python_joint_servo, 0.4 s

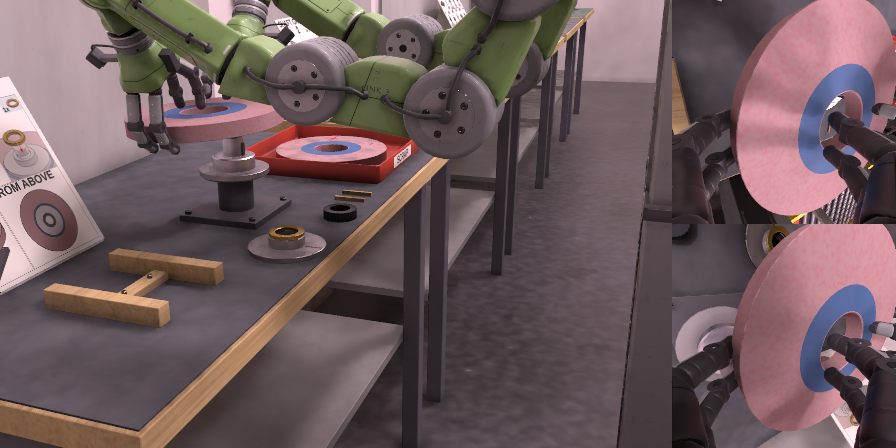R joints 2 23 63 35 146 160 36, 602 -82 208, 0 53 -85, 0 85 53, 79, tips 18 -48 146, 18 48 147, -18 48 147, -18 -48 147. L joints 2 23 64 34 148 158 -143, 603 84 207, 0 -53 -85, 1 -85 53, 81, tips 18 48 147, 18 -49 147, -18 -48 147, -18 48 147. Torso joints 693. Base. Camera -49 1068 439, 35 -88 -33, -93 -37 -2
right.servo_j([0.034, 0.399, 1.098, 0.620, 2.551, 2.787, 0.627])
right.gripper.move(0.079)
right.move_thumb(0.018, -0.048, 0.146)
right.move_index(0.018, 0.048, 0.147)
right.move_middle(-0.018, 0.048, 0.147)
right.move_ring(-0.018, -0.048, 0.147)
left.servo_j([0.038, 0.400, 1.114, 0.586, 2.576, 2.755, -2.494])
left.gripper.move(0.081)
left.move_thumb(0.018, 0.048, 0.147)
left.move_index(0.018, -0.049, 0.147)
left.move_middle(-0.018, -0.048, 0.147)
left.move_ring(-0.018, 0.048, 0.147)
torso.move(0.693)
base.move(0.000, 0.000, 0.000)

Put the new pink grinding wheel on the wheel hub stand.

right.servo_j([0.026, 0.396, 1.113, 0.619, 2.543, 2.798, 0.630])
right.gripper.move(0.065)
right.move_thumb(0.018, -0.030, 0.145)
right.move_ring(-0.018, -0.043, 0.147)
left.servo_j([0.030, 0.396, 1.132, 0.585, 2.569, 2.766, -2.497])
left.gripper.move(0.065)
left.move_index(0.018, -0.027, 0.145)
left.move_middle(-0.018, -0.039, 0.147)
left.move_ring(-0.018, 0.047, 0.147)
base.move(0.000, -0.018, 0.000)
